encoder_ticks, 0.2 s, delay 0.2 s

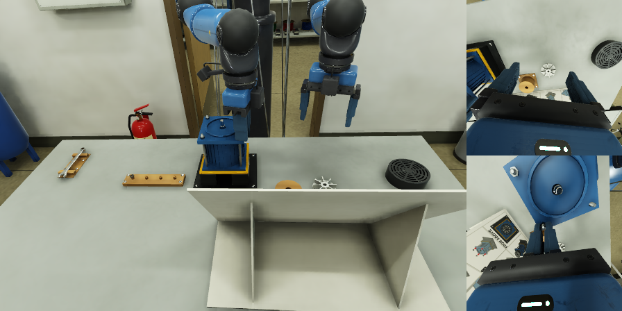R joints -23 19 80 0 -99 -50, 514 -29 164, 0 0 -100, -96 28 0, 9. L joints -7 5 101 0 -105 -13, 460 171 169, 0 0 -100, 34 94 0, 94. Torso joints 840. Camera 1042 -4 525, -78 -7 -63, -5 100 -6
1782,2266,2957,2046,918,1474,9,1972,2100,3192,2049,852,1900,94,840

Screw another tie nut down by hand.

1785,2272,2950,2048,922,1728,8,1973,2100,3192,2049,852,1899,94,840
